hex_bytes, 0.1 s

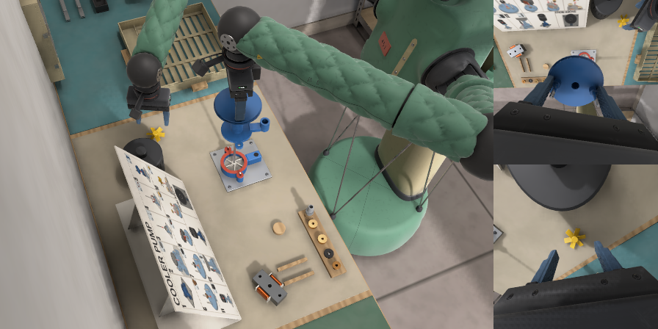R -211 1232 916, 0 100 0, -100 0 5, 68. L 22 936 760, 0 100 0, -14 0 99, 81. Base. Camera 1306, 4 85 53, 100 -5 0

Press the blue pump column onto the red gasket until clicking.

7FA7FE7FC80080080061B7DB8A384A8028027295BD800800800
